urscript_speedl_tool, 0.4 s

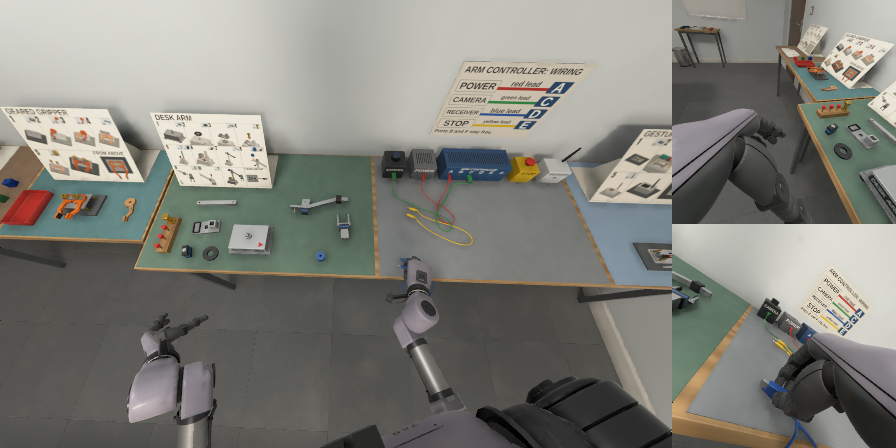R 256 800 198, 7 94 34, 27 -34 90, 5, tips 15 37 123, 21 57 125, 5 57 125, -12 43 56, -28 40 51. L -416 663 22, 11 79 60, 99 -15 2, 96, tips 15 12 123, 26 -105 124, 5 -106 125, -16 -106 122, -40 -102 103. Base. Head -18 65. Camera 1656, 0 91 42, 100 0 0

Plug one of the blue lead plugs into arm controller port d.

speedl(in_tool([0.002, 0.010, 0.001, 0.25, 0.11, 0.27]), a=5) # right
rq_move(255) # right
set_thumb([0.008, 0.043, -0.033]) # right
set_index([-0.003, -0.027, -0.016]) # right
set_middle([0.000, -0.024, -0.015]) # right
set_ring([0.000, 0.000, 0.000]) # right
set_little([0.000, 0.000, 0.000]) # right
speedl(in_tool([0.000, 0.000, 0.000, 0.00, 0.00, 0.00]), a=5) # left
rq_move(0) # left
set_thumb([0.000, 0.000, 0.000]) # left
set_index([0.000, 0.000, 0.000]) # left
set_middle([0.000, 0.000, 0.000]) # left
set_ring([0.000, 0.000, 0.000]) # left
set_little([0.000, 0.000, 0.000]) # left
set_base([0.000, 0.000, 0.000])
set_head([0.00, 0.00])
